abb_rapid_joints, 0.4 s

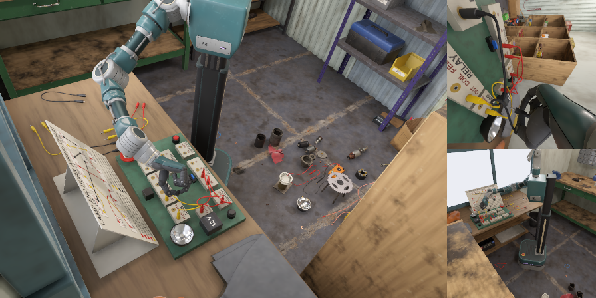R joints 53 26 -58 73 104 -48 -125, 648 52 913, 67 45 -59, -56 83 1, 0, tips 17 36 106, 20 56 107, 7 45 63, -10 43 56, -22 41 51. Torso joints 723. Base. Camera 1211 182 1791, -67 -3 -74, -19 97 14
MoveAbsJ [52.9,25.7,-58.1,73.1,103.8,-48.2,-124.7], vmax, fine, tool0;
g_MoveTo 0.3;
Set_thumb [17.2,35.6,105.6];
Set_index [20.0,56.4,107.5];
Set_middle [6.7,45.4,63.1];
Set_ring [-9.8,42.9,56.0];
Set_little [-21.7,41.3,50.9];
Set_torso [723.1];
Set_base [0.0,0.0,0.0];

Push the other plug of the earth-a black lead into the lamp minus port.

MoveAbsJ [49.1,23.5,-55.6,66.2,108.8,-48.0,-137.0], vmax, fine, tool0;
g_MoveTo 0.0;
Set_thumb [18.7,44.3,101.2];
Set_index [20.7,47.6,102.4];
Set_middle [6.7,44.6,63.7];
Set_ring [-9.9,43.1,55.8];
Set_little [-21.3,41.3,50.9];
Set_torso [721.8];
